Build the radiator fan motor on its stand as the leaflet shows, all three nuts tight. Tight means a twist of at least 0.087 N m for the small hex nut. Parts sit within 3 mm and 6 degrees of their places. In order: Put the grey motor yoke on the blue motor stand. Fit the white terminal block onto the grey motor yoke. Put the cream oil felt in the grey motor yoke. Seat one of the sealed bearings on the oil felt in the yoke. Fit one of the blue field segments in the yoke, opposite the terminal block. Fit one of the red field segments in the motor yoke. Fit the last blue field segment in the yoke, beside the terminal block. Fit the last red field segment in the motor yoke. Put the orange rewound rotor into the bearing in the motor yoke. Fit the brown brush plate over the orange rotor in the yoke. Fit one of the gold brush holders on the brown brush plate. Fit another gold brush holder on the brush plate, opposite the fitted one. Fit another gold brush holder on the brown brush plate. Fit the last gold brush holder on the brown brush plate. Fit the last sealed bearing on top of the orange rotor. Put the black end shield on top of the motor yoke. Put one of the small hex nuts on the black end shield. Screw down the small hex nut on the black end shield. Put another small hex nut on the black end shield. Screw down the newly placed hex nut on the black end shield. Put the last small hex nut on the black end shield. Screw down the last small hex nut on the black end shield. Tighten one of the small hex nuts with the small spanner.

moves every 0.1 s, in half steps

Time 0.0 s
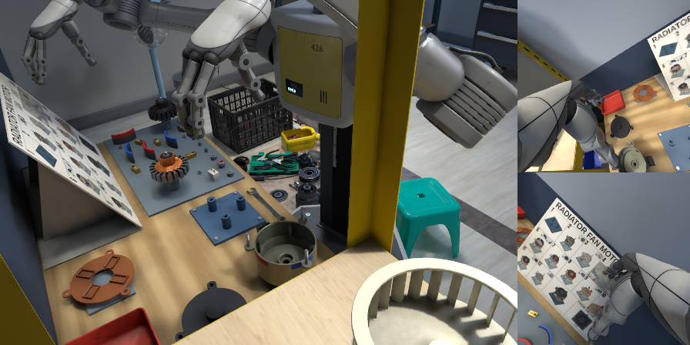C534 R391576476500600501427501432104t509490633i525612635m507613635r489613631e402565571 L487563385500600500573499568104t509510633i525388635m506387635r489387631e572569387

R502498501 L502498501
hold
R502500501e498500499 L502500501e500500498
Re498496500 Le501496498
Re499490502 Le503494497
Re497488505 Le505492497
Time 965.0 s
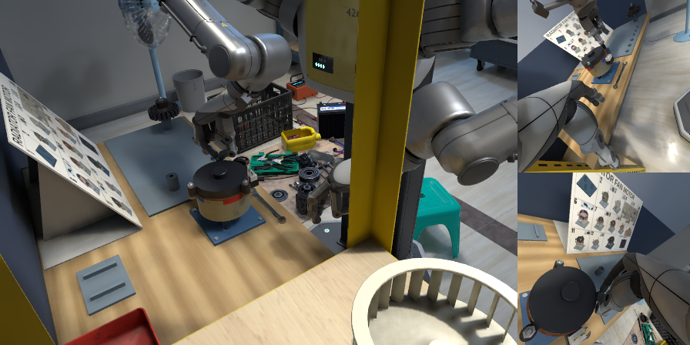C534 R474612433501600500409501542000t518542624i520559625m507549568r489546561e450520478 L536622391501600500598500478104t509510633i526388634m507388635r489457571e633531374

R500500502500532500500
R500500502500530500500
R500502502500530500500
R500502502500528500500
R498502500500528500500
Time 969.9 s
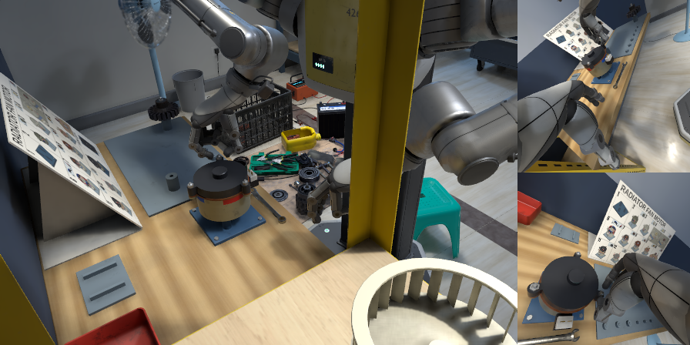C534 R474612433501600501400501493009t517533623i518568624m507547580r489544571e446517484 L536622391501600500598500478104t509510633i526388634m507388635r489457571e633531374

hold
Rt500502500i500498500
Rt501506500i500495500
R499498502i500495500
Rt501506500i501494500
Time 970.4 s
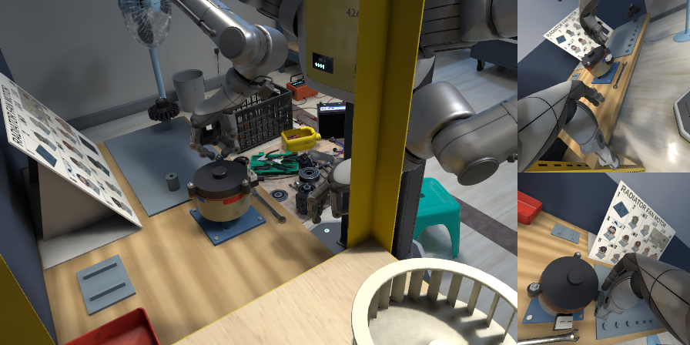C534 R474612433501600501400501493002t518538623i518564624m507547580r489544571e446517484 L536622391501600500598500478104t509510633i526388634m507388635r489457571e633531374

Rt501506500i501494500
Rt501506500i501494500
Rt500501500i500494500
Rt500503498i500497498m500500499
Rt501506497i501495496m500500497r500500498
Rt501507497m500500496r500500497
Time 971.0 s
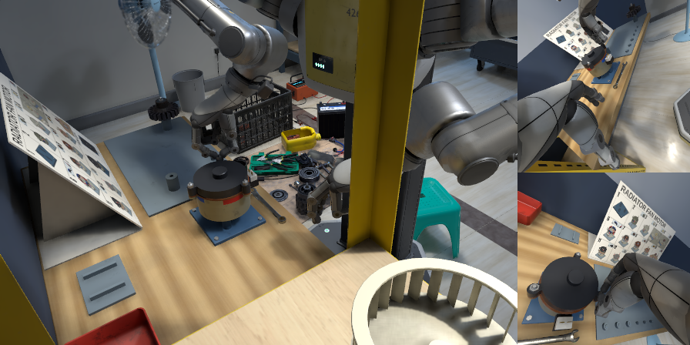C534 R474612433501600501400501493000t518540623i519559624m507547579r489544570e446517484 L535622391501600500598500478104t509510633i526388634m507388635r489457571e633531374

Rt501508498i501495498r500500497
Rt501508497m500500497r500500497
Rt501508497m500500497r500500497
hold
Rt501508497i501494497m500500497r500501497
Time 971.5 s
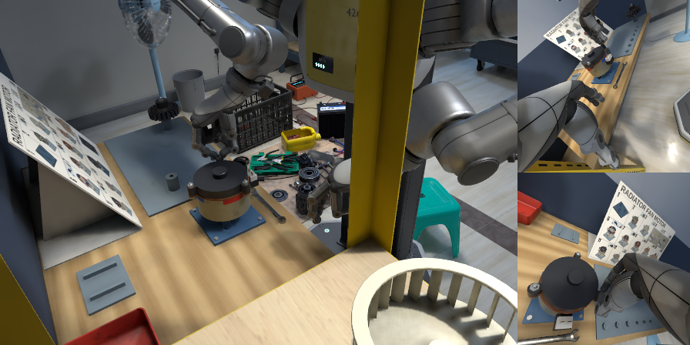C534 R474612433501600501400501493000t518541623i519560624m507547574r489544565e446517484 L536622391500600500598500478104t509510633i526388634m507388635r489457571e633531374

hold
Rt501508497m500500497r500501497
R500500502500502500500
R500500502500512500500t501508497m500500497r500501497
R500500502500522500500e511504485
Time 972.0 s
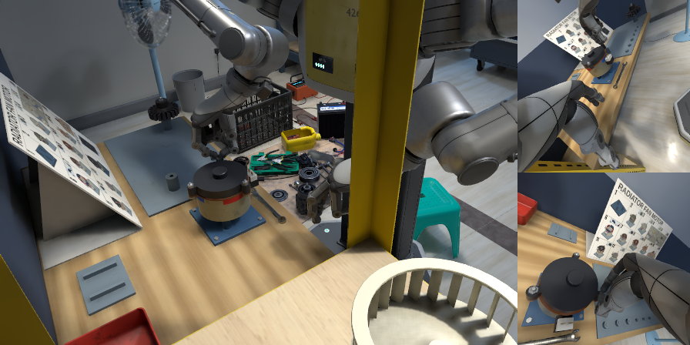C534 R474612433501600501400501499000t518541623i519560624m507547570r489545561e446518483 L535622391501600500598500478104t509510633i526388634m507388635r489457571e633531374

R500500502500528500500
R500502502500532500500t501508497m500501498r500501499
R501502504500532500500
R501500504500532500500
R501502504500534500500
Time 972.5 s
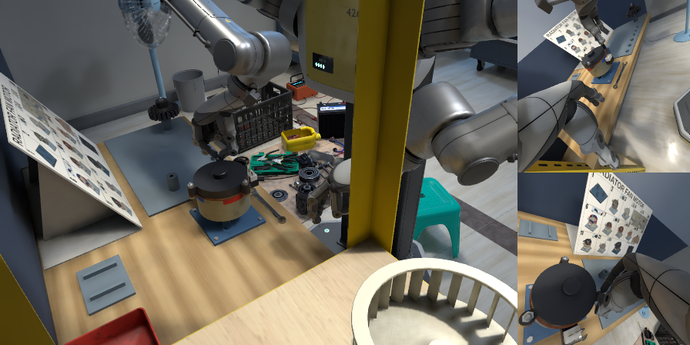C534 R474612433501600501404501529000t518541623i519560624m507548567r489547560e448519479 L536622391501600500598500478104t509510633i526388634m507388635r489457571e633531374

R500502502500534500500
R500502502500532500500
R500502502500532500500
R500504502500530500500
R500504502500526500500
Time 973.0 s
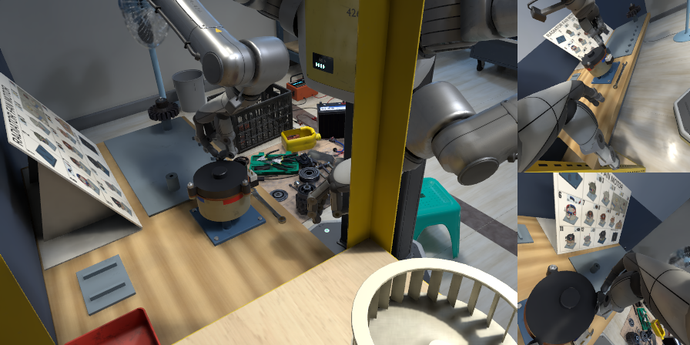C534 R474612433501600500416500555000t518540623i519560624m507548567r489547560e449523477 L536622391500600500598500478104t509510633i526388634m507388635r489457571e633531374

R499504502500516500500
hold
hold
R500498502
hold
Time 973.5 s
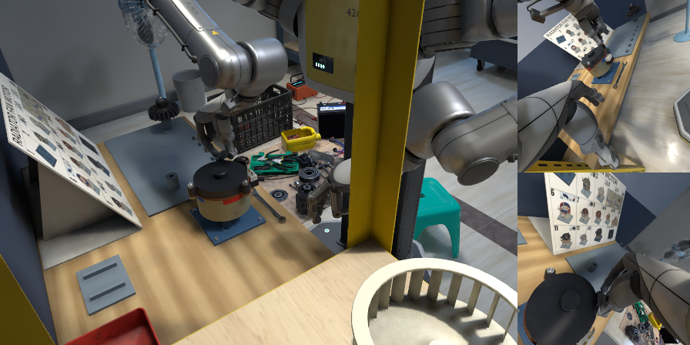C534 R474612433501600501419500559000t518540623i519560624m507548567r489547560e449523476 L536622391501600500598500478104t509510633i526388634m507388635r489457571e633531374

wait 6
Rt501506498i501496499
Rt500502499i500499499
Rt500499500i500501500
hold
Rt500498500i500501500
R501498504t500498500i500502500
Rt499496500i499504500
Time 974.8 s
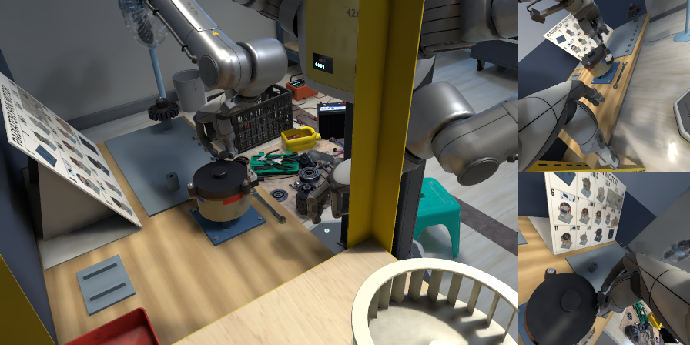C534 R474612433501600501419500559000t518539623i519561624m507548567r489547560e449523476 L536622391501600500598500478104t509510633i526388634m507388635r489457571e633531374

Rt499494500i499507500m500499504r500498504
Rm500499506r500499505
Rt500497499m500500506r500499506
Rm499500507r500499506
Rm499500506r500499505
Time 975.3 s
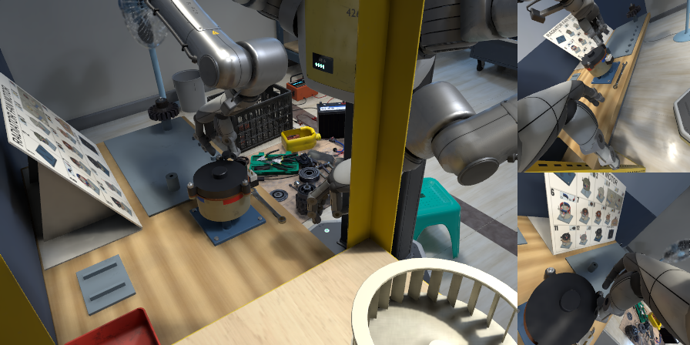C534 R474612433501600501419500559009t517533622i518568624m507547575r489545567e449523476 L536622391501600500598500478104t509510633i526388634m507388635r489457571e633531374

Rm500500505r500499504
R499500502r500499503
R499502502m500500502
hold
hold
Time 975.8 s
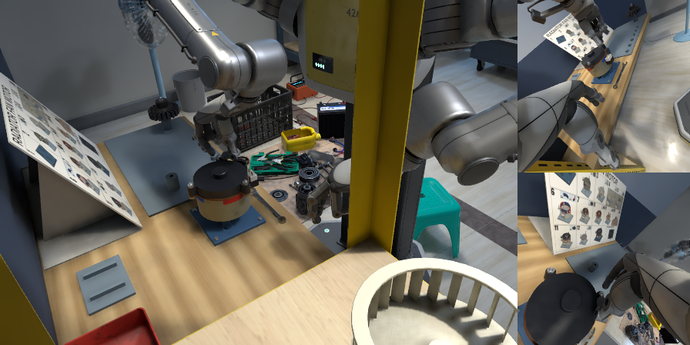C534 R474612433501600501419500559009t517533622i518569624m507547580r489543571e449524476 L536622391501600500598500478104t509510633i526388634m507388635r489457571e633531374

hold
R501498504500488500500
R501498504500476500500
R501498504498470500500
R499498502498468500500
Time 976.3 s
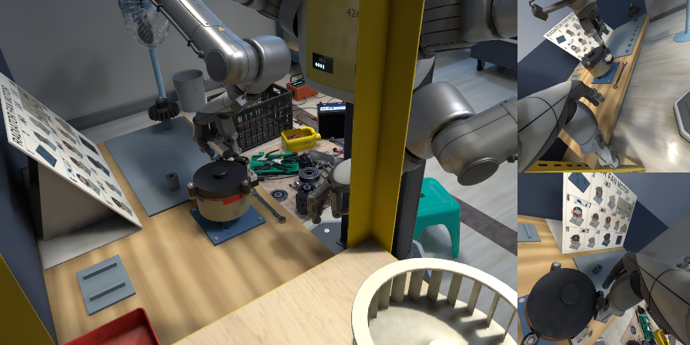C534 R474612433501600500410500543009t517533622i518569624m507547580r489543571e449522477 L536622391500600500598500478104t509510633i526388634m507388635r489457571e633531374

R499498502500466500500
R501498504500464500500
R501498504500464500500
R499498502500466500500
R499498502500466500500
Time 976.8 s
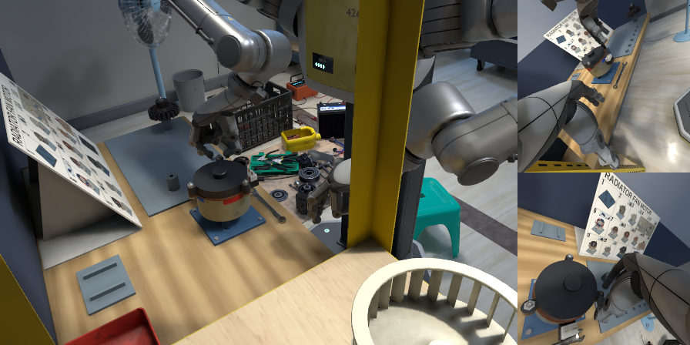C534 R474612433500600501401500511009t517533622i518569624m507547580r489543571e448519481 L536622391500600500598500478104t509510633i526388634m507388635r489457571e633531374

R499498504498466500500
R499498504498468500500
R500498502500472498500
R500498502500484500500
hold
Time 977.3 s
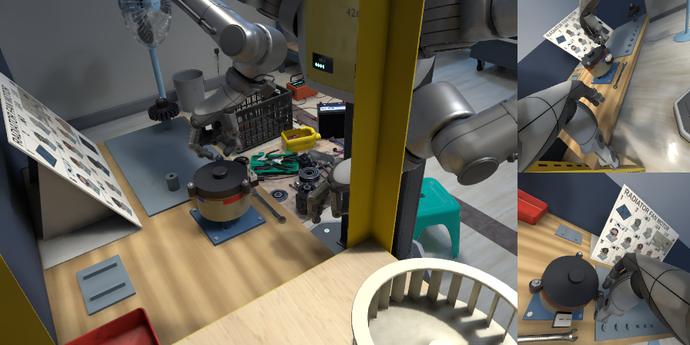C534 R474612433500600501401500488009t517533622i518569624m507547580r489543571e445517485 L535622391501600500598500478104t509510633i526388634m507388635r489457571e633531374

hold
Rt500501500i500498500
Rt501504500i501495500
R499500502
Rt501504500i501495500
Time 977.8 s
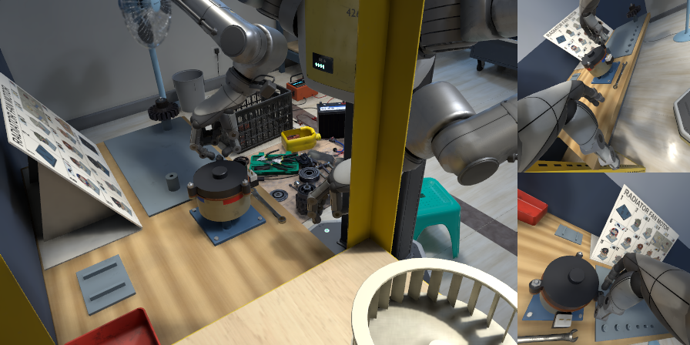C534 R474612433500600501401500488003t517537622i519565624m507547580r489543571e445517485 L536622391501600500598500478104t509510633i526388634m507388635r489457571e633531374

Rt501504500i500495500
Rt501504500i500495500
Rt501504500i500495500
Rt500499500i500499499
Rt500502499i500497498m500500499r500500499
Rt500504498i501495497m500500497r500500497
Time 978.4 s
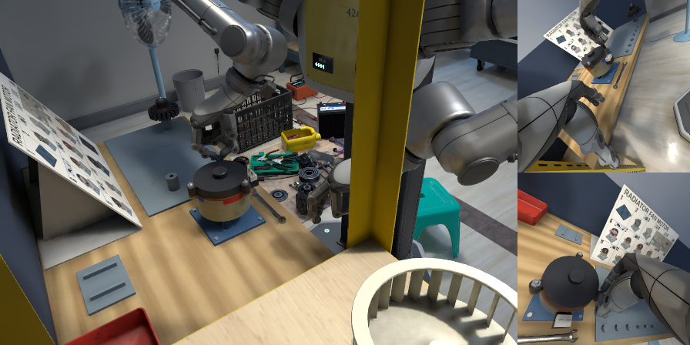C534 R474612433500600501401500488000t518539622i519560624m507547580r489543571e445518485 L536622391501600500598500478104t509510633i526388634m507388635r489457571e633531374

Rm500500496
Rr500500497
Rt500505499m500500497r500500497
Rm500500497r500500497
Rm500500497r500500497
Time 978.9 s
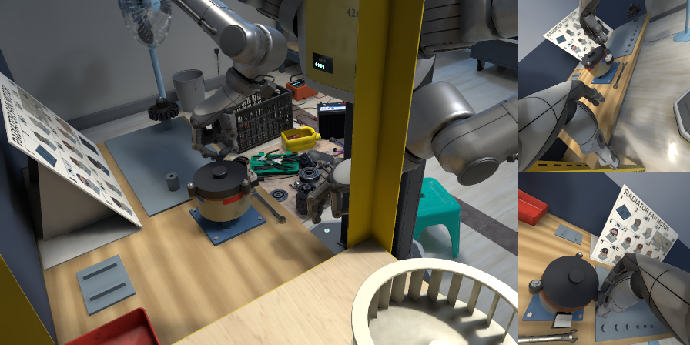C534 R474612433500600501401500488000t518540622i520559623m507547575r489543566e445517485 L536622391501600500598500478104t509510633i526388634m507388635r489457571e633531374

R500500502m500500497r500501498
hold
hold
R500502502m500501499r500501499
R500504502
R500506502
R501508504
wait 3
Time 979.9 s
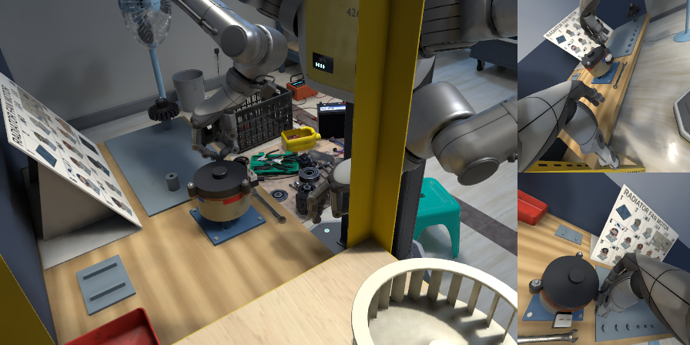C534 R474612433500600501401500488000t518540622i519560623m507548572r489545563e445518484 L536622391501600500598500478104t509510633i526388634m507388635r489457571e633531374

hold
hold
Ri500496499m500500501
Rt500504498m500499502r500500501
Rr500500502
Rm500500502
Ri500497500r500499502
hold
hold
hold
hold
hold
hold
hold
hold
hold
Rm500500501
Rm500500502r500500501
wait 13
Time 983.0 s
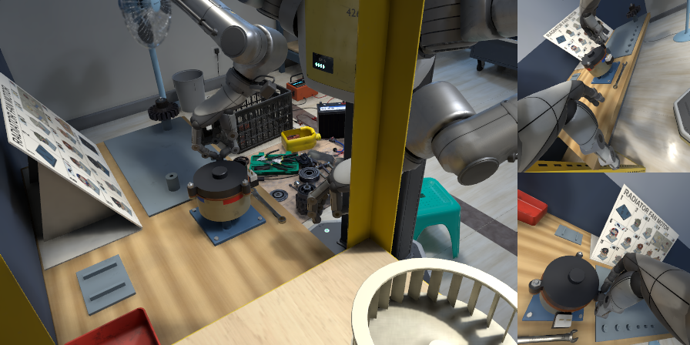C534 R474612433500600501401500488000t518540622i519560623m507547575r489544567e445518484 L536622391501600500598500478104t509510633i526388634m507388635r489457571e633531374

R500498502
hold
hold
hold
R500498502
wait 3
R500500502i500498499
R500506502t500501500i500499500
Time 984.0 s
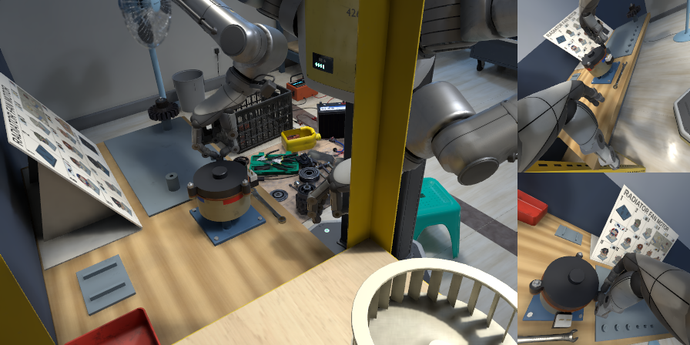C534 R474612433500600501401500488000t518540621i519560624m507547575r489544567e445517485 L536622391500600500598500478104t509510633i526388634m507388635r489457571e633531374

R502510501t500499500i500501500
hold
Rt500499500
Ri500501500m500500501r500500501
Rm500499502r500500502
hold
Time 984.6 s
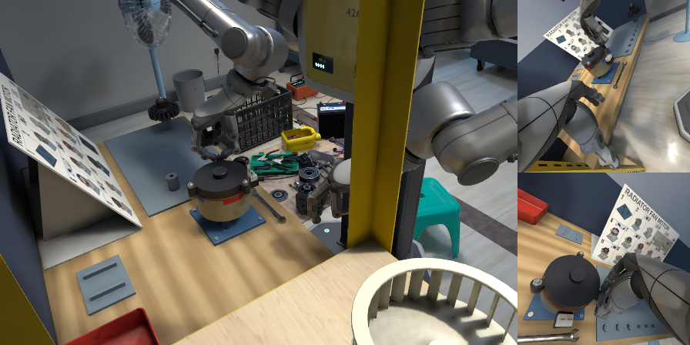C534 R474613432500600501401500488000t518539621i519563624m507547577r489544568e445518484 L536622391500600500598500478104t509510633i526388634m507388635r489457571e633531374

Rt500501501m499500502r500500502
hold
Rt500501501m500500501r500499502
Ri499499500m500500502
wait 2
R500502502i500495500
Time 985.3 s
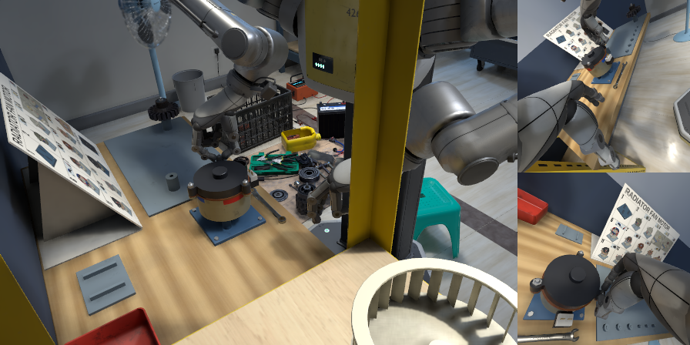C534 R474613433500600501401500488001t518538623i519563624m507548581r489543571e445518484 L536622391501600500598500478104t509510633i526388634m507388635r489457571e633531374

Ri501494500
R500504502
hold
Rt501509497i501492496m500499497r500501499
Rt501515494i502486492r500500497
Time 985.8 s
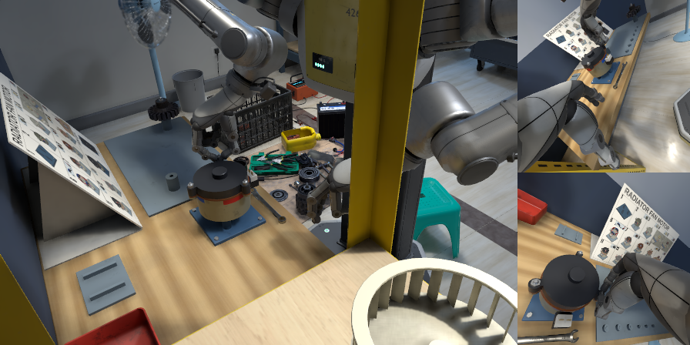C534 R474613433500600501401500488000t518538623i519560624m507548580r489544570e445518484 L535622391501600500598500478104t509510633i526388634m507388635r489457571e633531374

R502506501t502518493i503483490m500500496
R502510501t501516494i503485492r500500497
Rt501514495m500500497r500500497
Rt501514495m500500497r500500497
Rt501514495m500500497r500500497
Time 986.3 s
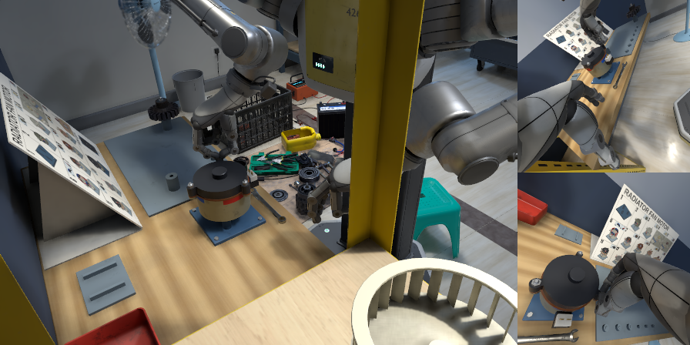C534 R474613433500600501401500488000t518542621i520557622m507548575r489543565e445518484 L536622391500600500598500478104t509510633i526388634m507388635r489457571e633531374

Rt501514495m500500497r500501497
Rt501514495m500500497r500501497
Rt501514495m500500497r500501497
Rt501514495m500500497r500501498
Rt501514495m500500497
